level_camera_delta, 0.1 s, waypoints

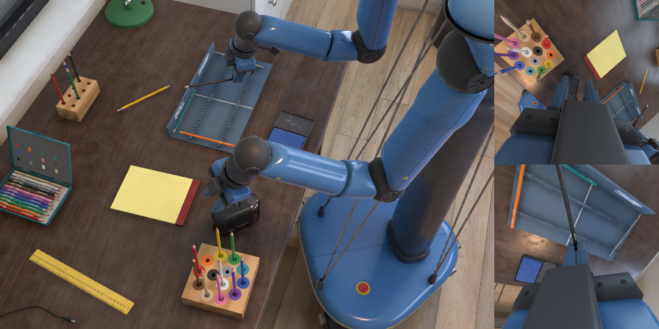R -56 1218 1171, -17 98 14, -27 -18 95, 5. L -100 1124 696, -40 91 11, -42 -29 86, 32. Base. Camera 1357, -2 82 58, 100 2 0

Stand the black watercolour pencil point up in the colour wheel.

R480493398475446509495 L480494568545524496500 B501500501
